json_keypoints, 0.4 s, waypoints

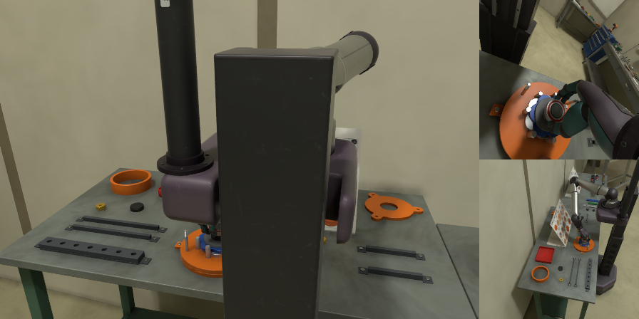R 214 208 83, 0 0 -100, -95 30 0, 45, tips 16 16 124, 24 75 125, 7 75 125, -10 43 56, -22 42 51. Base. Camera -562 -92 586, 89 28 -36, 29 -96 -1
{"arm": {"points": [213.8, 207.6, 202.6, 244.6, 198.5, 82.6, 183.0, 217.7, 82.6], "thumb": [15.8, 15.9, 124.3], "index": [24.0, 75.5, 125.4], "middle": [6.6, 75.4, 124.8], "ring": [-10.0, 42.9, 56.0], "little": [-22.0, 41.8, 50.7]}, "base": [0.0, 0.0, 0.000]}

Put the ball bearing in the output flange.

{"arm": {"points": [214.8, 207.4, 192.6, 238.9, 200.4, 72.6, 190.9, 215.7, 72.6], "thumb": [17.7, 37.0, 120.2], "index": [22.6, 64.2, 123.5], "middle": [6.5, 65.3, 122.0], "ring": [-10.1, 43.2, 56.0], "little": [-21.3, 40.8, 51.5]}, "base": [0.4, -0.3, 0.000]}
